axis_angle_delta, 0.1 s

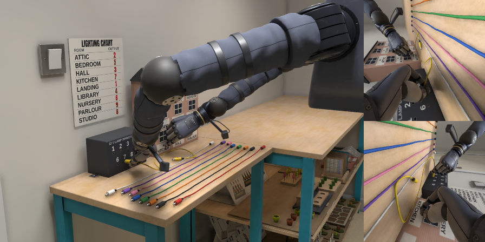R 657 -23 823, 79 9 -61, -10 99 1, 0, tips 13 43 124, 17 50 125, 6 45 63, -10 43 56, -22 42 51. L 633 189 813, 76 3 -65, -5 100 -1, 0, tips 18 -41 124, 17 -52 124, 6 -44 66, -10 -42 59, -22 -41 53. Base. Camera -183 1057 1199, 57 -79 -21, -81 -58 -1

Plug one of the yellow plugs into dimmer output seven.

right position: 0.1 0.0 -0.1; thumb: 0.5 2.4 -1.1; index: 0.4 -2.5 -1.3; middle: 0.0 -0.1 0.0; ring: 0.0 0.0 0.0; little: 0.1 0.0 0.1
left position: 0.6 0.1 0.2; rotation: 0.17 -0.84 0.51 0.4; thumb: -0.3 0.0 0.0; index: -0.1 -0.2 0.1; middle: 0.0 0.0 0.3; ring: 0.0 0.1 0.3; little: 0.1 0.1 0.2
base: 0.0 0.0 0.0
